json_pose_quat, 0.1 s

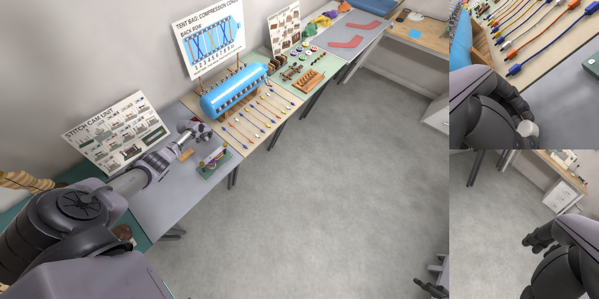R 455 -425 329, 0 0 -100, 100 0 0, 96, tips 15 -12 123, 26 105 124, 5 106 125, -16 106 122, -40 102 103. L 519 516 22, -1 -1 -100, -100 4 1, 15, tips 15 -30 124, 22 -60 125, 5 -61 125, -12 -42 56, -28 -39 51. Base. Head 45 62. Camera 205 45 916, 33 33 -88, 71 -71 0
{"right": {"position": [0.455, -0.425, 0.329], "rotation": [0.000, -0.707, -0.707, 0.000], "gripper": 0.096, "thumb": [0.015, -0.012, 0.123], "index": [0.026, 0.105, 0.124], "middle": [0.005, 0.106, 0.125], "ring": [-0.016, 0.106, 0.122], "little": [-0.040, 0.102, 0.103]}, "left": {"position": [0.519, 0.516, 0.022], "rotation": [0.005, 0.694, -0.720, 0.000], "gripper": 0.015, "thumb": [0.015, -0.030, 0.124], "index": [0.022, -0.060, 0.125], "middle": [0.005, -0.061, 0.125], "ring": [-0.012, -0.042, 0.056], "little": [-0.028, -0.039, 0.051]}, "base": [0.000, 0.000, 0.000], "head": [0.786, 1.083]}

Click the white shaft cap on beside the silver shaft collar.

{"left": {"position": [0.517, 0.514, 0.039], "rotation": [0.004, 0.689, -0.725, 0.000], "gripper": 0.001, "thumb": [0.017, -0.049, 0.117], "index": [0.021, -0.051, 0.122], "middle": [0.005, -0.051, 0.121], "little": [-0.027, -0.039, 0.051]}, "head": [0.788, 1.080]}
